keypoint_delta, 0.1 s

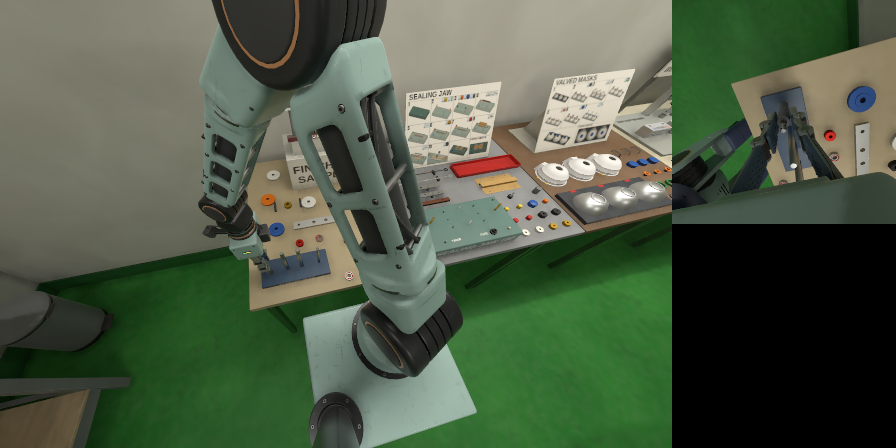R -213 611 275, 0 100 -1, -23 1 97, 21. Base. Camera 704, 0 83 56, 100 0 0

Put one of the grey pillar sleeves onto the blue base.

R500501500504499484496500516 B500500500
